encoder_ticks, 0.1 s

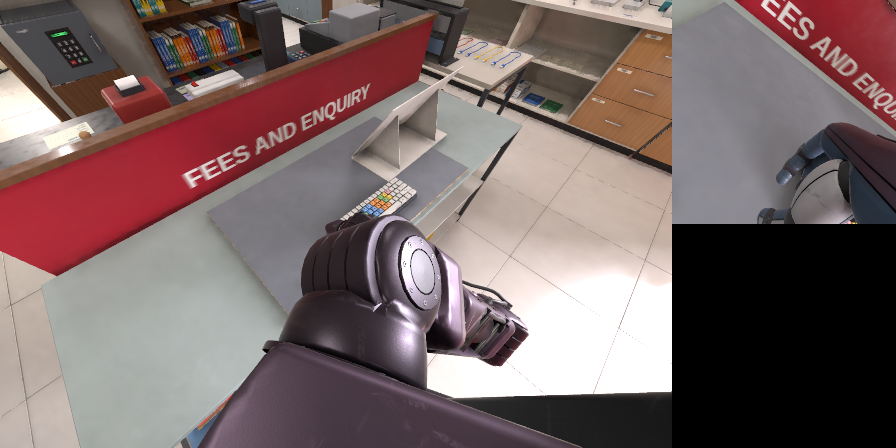R joints -46 10 42 135 20 -69 29, 176 -397 90, -4 4 -100, 68 -73 -5, 14, tips 13 21 105, 13 58 105, 5 37 62, -9 34 56, -18 33 50. Torso joints 715. Base. Head -72 54. Camera 71 -71 676, 18 -55 -81, -95 -30 0
1522,2166,2526,3588,2273,1259,2372,14,13,21,105,13,58,105,5,37,62,-9,34,56,-18,33,50,715,0,0,2048,1224,2666

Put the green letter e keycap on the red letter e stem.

1519,2135,2375,3640,2086,1252,2499,14,12,20,105,13,58,105,5,37,62,-9,34,56,-18,33,50,715,0,0,2048,1224,2666
